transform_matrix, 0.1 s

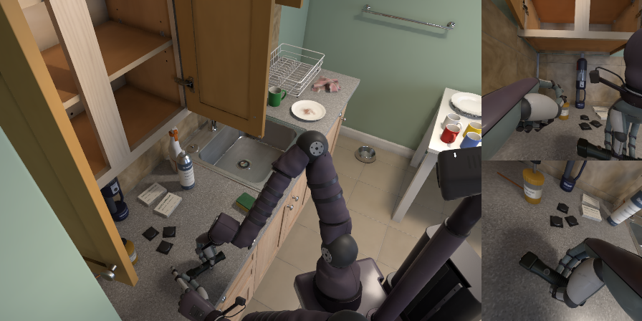R 478 -335 972, 1 30 -96, 40 -88 -27, 20, tips 16 23 139, 20 59 140, 4 57 140, -12 56 136, -28 56 121. L 544 -227 1073, 5 -84 -55, -78 31 -54, 0, tips 34 -89 106, 30 -118 140, 5 -32 67, -9 -28 62, -21 -30 56. Camera 528 279 2095, -19 -69 -70, -97 25 1
right matrix: 0.916 0.402 0.013 0.478 0.380 -0.876 0.295 -0.335 0.130 -0.265 -0.955 0.972; gripper: 0.020; thumb: 0.016 0.023 0.139; index: 0.020 0.059 0.140; middle: 0.004 0.057 0.140; ring: -0.012 0.056 0.136; little: -0.028 0.056 0.121
left matrix: -0.623 -0.781 0.051 0.544 -0.454 0.307 -0.837 -0.227 0.638 -0.544 -0.545 1.073; gripper: 0.000; thumb: 0.034 -0.089 0.106; index: 0.030 -0.118 0.140; middle: 0.005 -0.032 0.067; ring: -0.009 -0.028 0.062; little: -0.021 -0.030 0.056

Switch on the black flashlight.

right matrix: 0.842 0.538 -0.038 0.478 0.535 -0.826 0.175 -0.353 0.063 -0.168 -0.984 0.999; gripper: 0.006; thumb: 0.016 0.058 0.127; index: 0.020 0.040 0.133; middle: 0.004 0.047 0.136; ring: -0.012 0.051 0.133
left matrix: -0.630 -0.774 0.068 0.517 -0.462 0.303 -0.833 -0.248 0.624 -0.557 -0.548 1.060; thumb: 0.034 -0.088 0.106
